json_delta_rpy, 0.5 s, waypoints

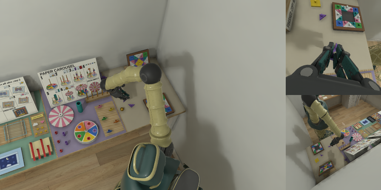R 495 -487 905, -49 -37 -79, -61 80 0, 10. Base. Camera 63 311 2452, 18 -49 -85, -87 -49 10

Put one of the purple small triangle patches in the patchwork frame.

{"arm": {"position": {"x": -178.7, "y": -91.3, "z": 0.4}, "rotation": {"roll": -0.1, "pitch": 0.3, "yaw": -17.8}, "grip": 0.00}, "base": {"forward": 0.2, "left": 0.0, "turn_left": 0.0}}
